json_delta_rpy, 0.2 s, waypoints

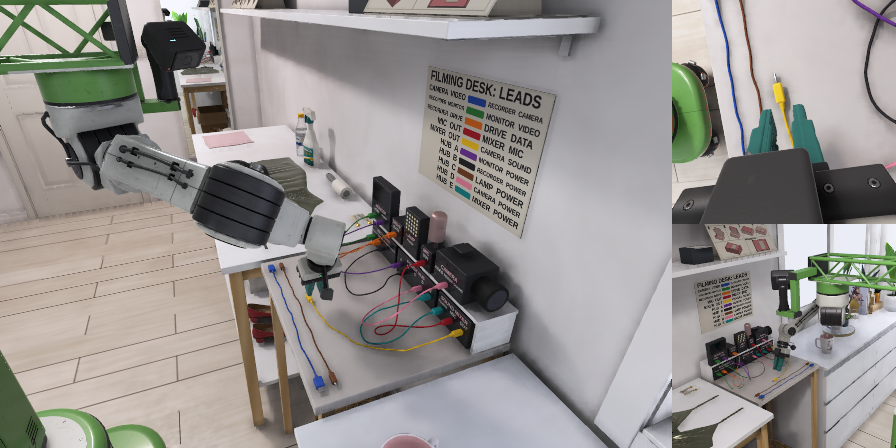R 701 -19 863, -1 42 -91, 100 3 0, 20. Base. Camera 473 -799 1492, 30 82 -48, 94 -35 -1

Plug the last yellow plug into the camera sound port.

{"arm": {"position": {"x": -5.3, "y": 11.4, "z": -19.4}, "rotation": {"roll": 0.0, "pitch": 0.0, "yaw": 3.3}}, "base": {"forward": 0.4, "left": 0.2, "turn_left": 0.0}}
